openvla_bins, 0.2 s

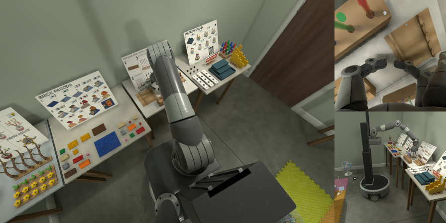R -91 -190 1110, -11 63 77, -99 -7 -9, 16, tips 0 -20 158, 30 124 157, 0 18 160, -30 125 157. Base. Head -25 60. Camera 1692, 0 -50 -87

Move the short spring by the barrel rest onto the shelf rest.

132 135 138 128 128 128 26 128 128 128 128 128 128 128 128 128 128 128 128 128 128 128 128 128
